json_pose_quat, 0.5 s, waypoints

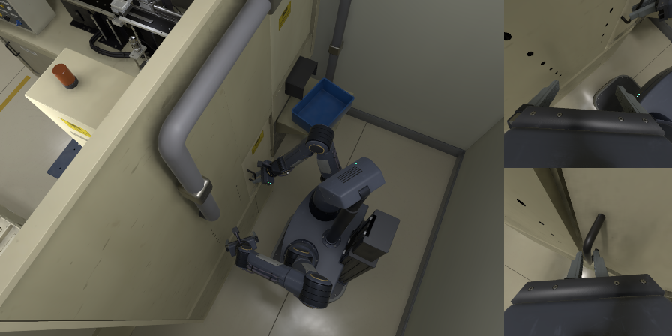R 427 -98 247, 58 34 -74, 50 -87 0, 19. L 328 213 355, 37 -37 -85, -71 -70 -1, 110. Camera 37 432 1919, 24 -32 -92, -88 -46 -7
{"right": {"position": [0.427, -0.098, 0.247], "rotation": [0.093, -0.902, -0.242, -0.346], "gripper": 0.019}, "left": {"position": [0.328, 0.213, 0.355], "rotation": [0.103, 0.887, -0.371, 0.253], "gripper": 0.110}}

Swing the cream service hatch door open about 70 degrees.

{"right": {"position": [0.399, -0.104, 0.246], "rotation": [0.108, -0.890, -0.284, -0.338], "gripper": 0.000}, "left": {"position": [0.292, 0.338, 0.349], "rotation": [0.056, 0.940, -0.228, 0.248]}}
